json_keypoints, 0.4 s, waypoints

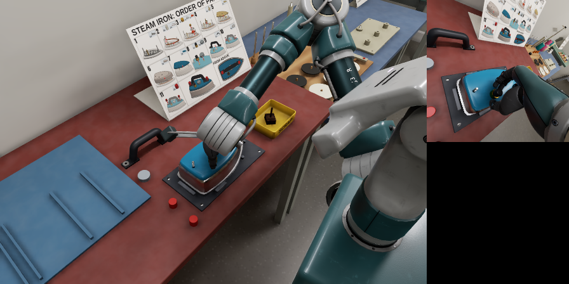R 407 -130 95, 0 0 -100, 55 -83 0, 30, tips 15 24 124, 24 69 126, 6 69 125, -10 40 66, -21 39 59. Base. Camera 113 308 707, 38 -57 -72, -83 -56 0
{"arm": {"points": [406.1, -129.9, 215.1, 392.7, -108.9, 95.1, 420.3, -150.4, 95.1], "thumb": [14.7, 24.3, 124.3], "index": [23.7, 69.1, 125.8], "middle": [5.9, 69.4, 125.3], "ring": [-9.9, 40.3, 66.0], "little": [-21.5, 39.1, 59.2]}, "base": [0.0, 0.0, 0.000]}

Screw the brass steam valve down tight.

{"arm": {"points": [405.7, -130.2, 215.0, 388.4, -112.0, 95.0, 423.4, -147.3, 94.9], "thumb": [14.1, 24.1, 124.7], "index": [23.7, 69.0, 125.9], "middle": [5.8, 69.6, 125.4], "ring": [-9.9, 40.3, 66.1], "little": [-21.6, 38.8, 58.6]}}
